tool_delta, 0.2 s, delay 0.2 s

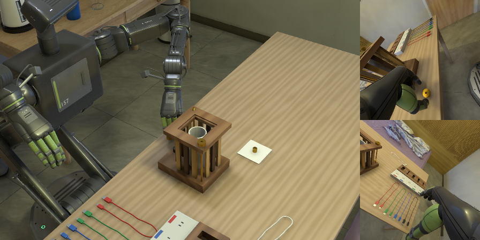R -378 821 880, 0 100 0, 80 0 -60, 96, tips 15 -12 123, 21 106 124, 4 106 125, -13 107 122, -28 104 102. L -75 1074 1259, 0 100 0, 11 0 99, 25, tips 15 -19 124, 15 -75 125, 6 -43 74, -10 -40 66, -21 -39 59. Base. Camera 1128, -2 64 77, 100 3 0

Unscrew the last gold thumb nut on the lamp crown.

R500500500 L505503427500500500501t500500500m500500500r500500500l500500500 B500500500
